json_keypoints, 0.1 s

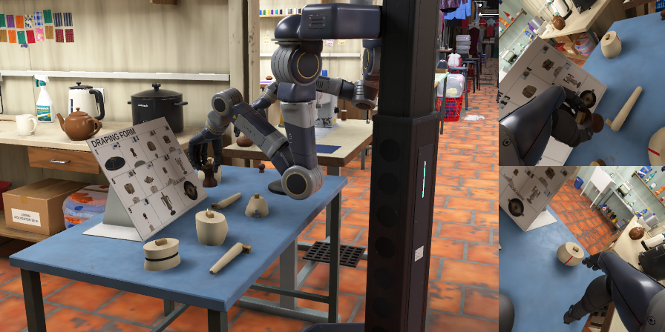R 545 -113 173, 0 0 -100, 77 64 0, 96, tips 15 -12 123, 21 106 124, 4 106 125, -13 107 122, -28 104 102. L 393 238 139, 0 0 -100, -100 9 0, 37, tips 15 -19 124, 21 -71 126, 4 -72 126, -12 -65 122, -27 -67 109. Base. Camera -770 1260 520, 68 -70 -24, -72 -69 -1
{"right": {"points": [544.9, -113.3, 292.6, 500.2, -150.1, 172.5, 589.2, -75.7, 172.6], "thumb": [15.0, -12.0, 123.1], "index": [21.1, 105.7, 124.2], "middle": [4.0, 106.2, 125.3], "ring": [-12.5, 106.7, 121.6], "little": [-28.2, 104.4, 102.2]}, "left": {"points": [393.7, 238.1, 259.0, 364.9, 240.8, 139.1, 422.0, 235.7, 139.0], "thumb": [15.3, -19.4, 124.1], "index": [21.3, -71.3, 125.5], "middle": [3.7, -72.1, 125.6], "ring": [-12.4, -65.2, 121.6], "little": [-27.3, -66.8, 109.2]}, "base": [0.0, 0.0, 0.000]}

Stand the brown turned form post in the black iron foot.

{"right": {"points": [544.8, -113.2, 292.6, 500.1, -150.1, 172.6, 589.2, -75.8, 172.6], "thumb": [14.9, -11.9, 123.1], "index": [21.1, 105.6, 124.3], "middle": [3.9, 106.2, 125.3], "ring": [-12.6, 106.7, 121.6]}, "left": {"points": [399.4, 184.4, 257.2, 377.8, 186.7, 137.2, 420.3, 182.4, 137.1], "thumb": [16.4, -38.2, 120.1], "index": [20.5, -60.3, 123.2], "middle": [4.7, -64.9, 123.5], "little": [-27.2, -66.7, 109.2]}, "base": [-0.3, 0.1, 0.000]}
